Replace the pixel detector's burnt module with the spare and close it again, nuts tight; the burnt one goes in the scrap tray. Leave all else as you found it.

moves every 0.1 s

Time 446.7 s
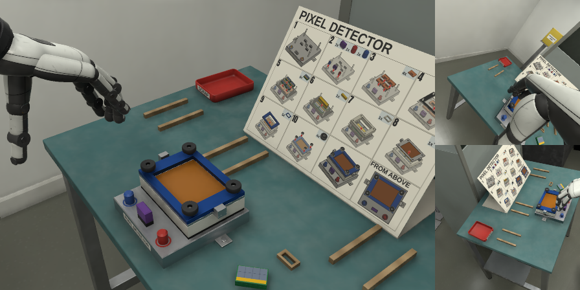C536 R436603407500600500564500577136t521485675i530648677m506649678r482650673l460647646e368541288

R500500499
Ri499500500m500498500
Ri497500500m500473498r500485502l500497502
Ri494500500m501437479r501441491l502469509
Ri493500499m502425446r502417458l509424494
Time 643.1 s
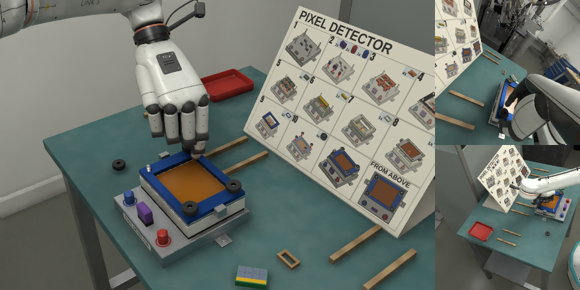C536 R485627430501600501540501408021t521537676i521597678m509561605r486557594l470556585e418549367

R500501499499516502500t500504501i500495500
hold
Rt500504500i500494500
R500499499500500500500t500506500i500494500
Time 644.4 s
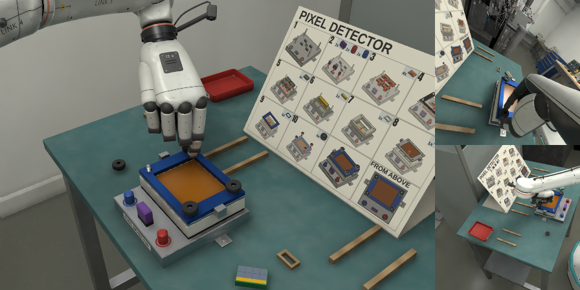C536 R485627430500600500536500407008t522545676i522587678m509562598r486557587l470557578e420550369

R500499498500476500500m500500496r500501496l500501497
R500499499500471500500m500500496r500501496l500501497
R500499499501469499500m500500496r500501496l500501497
R500499499501469499500m500500496r500501496l500501497
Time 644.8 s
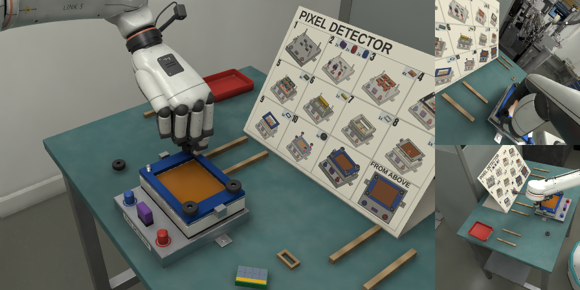C536 R485627430499600500572500431009t522544676i522587678m509562593r486559582l470558574e414545360

R500499499501470499500
R500499499501469500500m500501497r499502498l500501498
R499499499501469500500
R499499499501470499500m500502498r499502499
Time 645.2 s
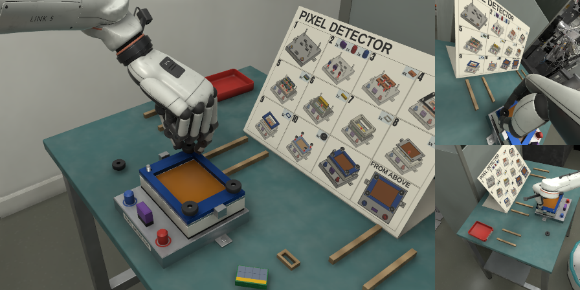C536 R485627430499600499596501472009t522545676i522587678m510563589r486560580l469559572e407541346

R500498498501470499500
R500498498501470500500
R500499498501469500500
R500499499501469499500
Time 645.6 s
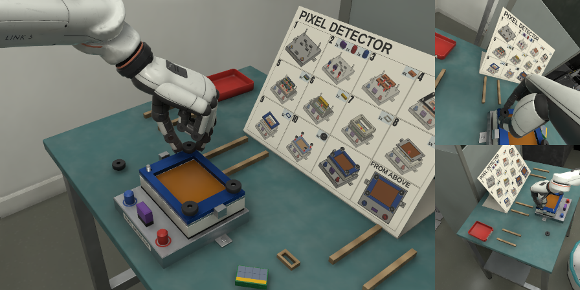C536 R485627430499600498598501519009t523545676i522587678m510564589r485561579l469559572e402540335

R500499499501469500500
R500499498502471500500
R500499498502474500500
R500499499501476500500
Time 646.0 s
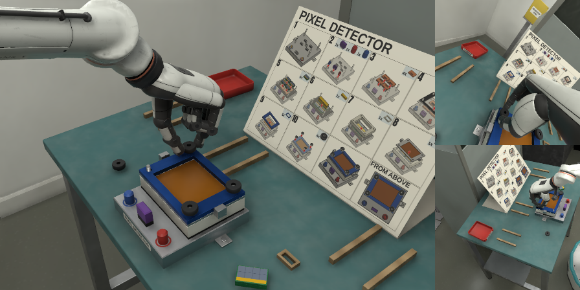C536 R485627430500600499584501555009t523545676i522588678m510564589r485561579l469559572e398540329

R500499499501478501500t498509498
R501499498501479501500
R501499498501479501500
R501499498501478501500
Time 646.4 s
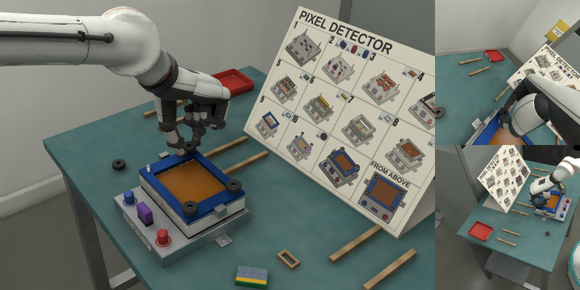C536 R485627430501600499558501582009t522545676i522588678m510564589r485561579l469559572e397540329

R500499498501478501500
R500499499501477501500
R500499499501475501500
R501499499500473501500
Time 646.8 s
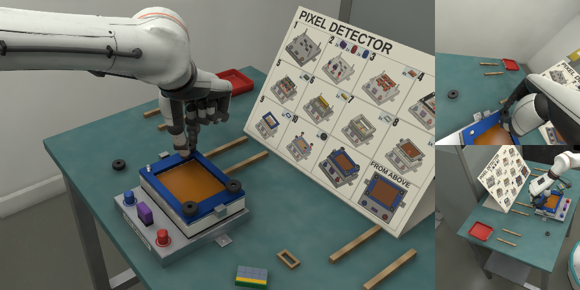C536 R484627430501600499529500596009t522546676i522588678m510564589r485561579l469559572e401540333

R501498499500472501500
R501499499500470501500
R501499499500470502500
R500499499500470502500
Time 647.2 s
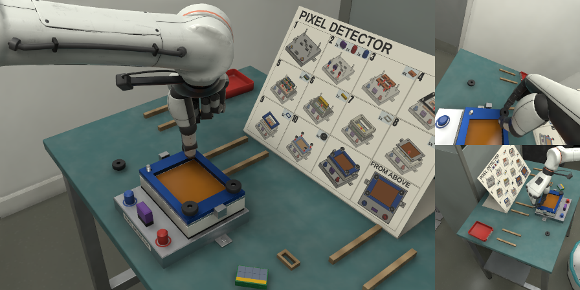C536 R484627430502600499485501599009t522546676i522588678m510564589r485561579l469559572e411541340

R500499499500475502500
R501499499500482502500
R501499499499490502500
hold
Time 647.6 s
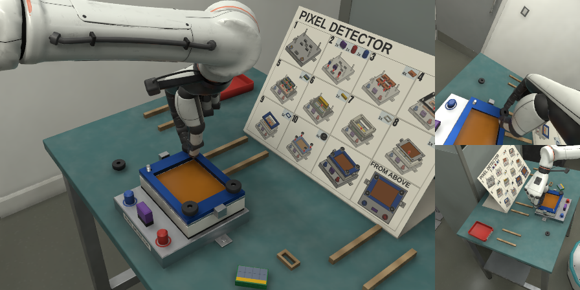C536 R484627430501600500458500591009t522546676i522588678m510564589r485561579l469559572e419543345

R500499499
hold
R500499499500500500500t498506498i501491497
Rt499502499i500497499
Rt500499500i500501500
Rt500499500i500501500
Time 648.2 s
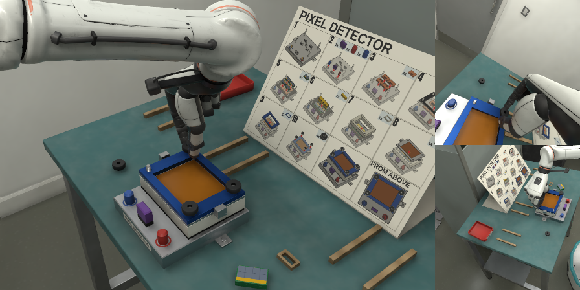C536 R485627430501600500457501590011t522545676i522590678m510564589r485561579l469559572e420543345

Rt500498500i500501500
Rt500498500i500502500
Rt500495500i500505500m500499502r500499501l500499501
Rt500493500i500506500m500498507r500498506l500498505
Rm500499506r500498505
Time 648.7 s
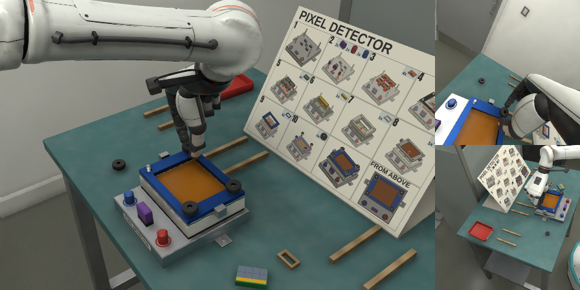C536 R485627430501600500457501590018t522539676i522595678m510563592r486559582l469558574e420543345

Rm499498510r500498509l501498508
R499499499500501500500m499500506l501499505
R499499499500509500500i500499500m499501506r500499506l500501504
R499500500500519500500t499500500m500500503l500500502
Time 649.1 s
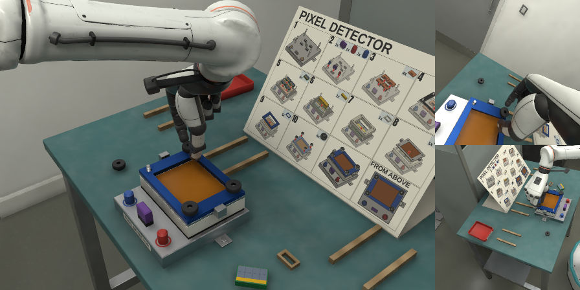C536 R485627430500600499462501593022t522536676i522598678m509562601r486557591l469557581e418542344

R499499499500528500500m500500503r500500503l500500502
R499499499501534499500m500500503
R499499499501535499500l501499501
R499499499501530499500l501499501
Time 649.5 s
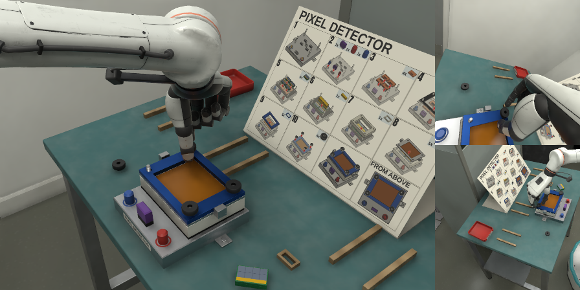C536 R484627430499600499502501600021t521536676i522597678m509561604r486557594l469557583e407540337

R499498499501527498500
R499498499500526498500
R499499499500525499500
R500499499500523499500
